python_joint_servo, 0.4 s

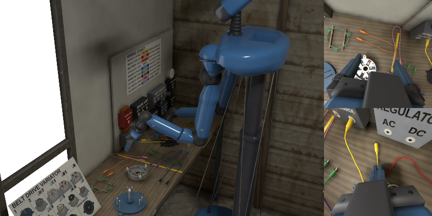R joints -13 3 82 16 -52 -29, 545 -57 23, 48 34 -81, 58 -82 0, 2. L joints 18 0 115 8 -91 -16, 500 322 170, 42 0 -91, 0 -100 0, 94. Torso joints 788. Base. Camera -481 1936 1256, 40 -82 -41, -90 -44 1
right.servo_j([-0.227, 0.050, 1.425, 0.287, -0.902, -0.499])
right.gripper.move(0.002)
left.servo_j([0.318, 0.008, 2.007, 0.135, -1.596, -0.282])
left.gripper.move(0.094)
torso.move(0.788)
base.move(0.000, 0.000, 0.000)

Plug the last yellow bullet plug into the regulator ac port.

right.servo_j([-0.227, 0.051, 1.422, 0.288, -0.902, -0.500])
right.gripper.move(0.024)
